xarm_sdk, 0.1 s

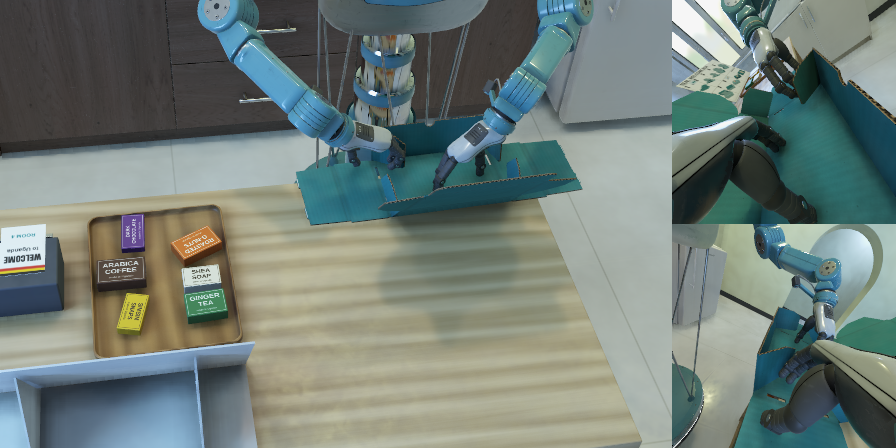R 419 -125 832, -23 16 -96, 20 97 12, 52, tips 15 13 124, 21 80 125, 4 81 125. L 478 37 816, 2 -1 -100, -38 92 -1, 88, tips 15 6 124, 21 -98 126, 4 -97 125. Base. Camera 1845 -529 2222, -67 16 -73, 18 98 5
right.set_servo_cartesian([419.2, -125.4, 832.3, 173.0, -14.9, 170.4])
right.set_gripper_position(458)
right.move_thumb(15.1, 13.4, 124.3)
right.move_index(20.6, 79.7, 125.3)
right.move_middle(4.2, 80.7, 125.3)
left.set_servo_cartesian([478.0, 37.1, 815.8, -179.2, 0.7, -157.3])
left.set_gripper_position(781)
left.move_thumb(15.1, 6.0, 124.1)
left.move_index(21.2, -97.6, 125.8)
left.move_middle(4.3, -96.8, 124.5)
base.move(0.0, 0.0, 0.0)

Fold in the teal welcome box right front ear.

right.set_servo_cartesian([402.6, -107.0, 828.3, 175.8, -16.2, 170.7])
right.set_gripper_position(462)
right.move_thumb(15.2, 13.5, 124.4)
right.move_index(21.0, 80.0, 125.4)
right.move_middle(3.9, 80.3, 125.3)
left.set_servo_cartesian([475.6, 40.4, 803.9, -180.2, 0.2, -157.3])
left.set_gripper_position(760)
left.move_thumb(15.2, 3.5, 124.7)
left.move_index(21.4, -96.9, 125.9)
left.move_middle(3.8, -97.8, 125.6)
